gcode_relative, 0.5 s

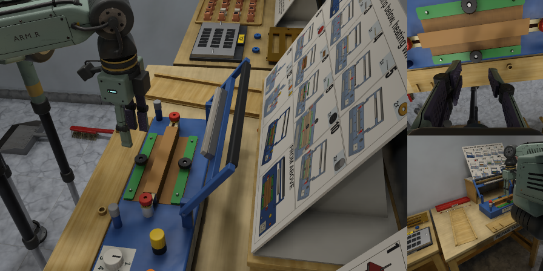R 543 -223 152, -1 0 -100, -14 -99 0, 42. Base. Camera 793 -821 660, -13 76 -64, 99 14 -4

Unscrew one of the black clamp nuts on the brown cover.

G91 G1 X7.1 Y-2.3 Z-28.4 A0.4 B-0.1 C-3.6 S42.1
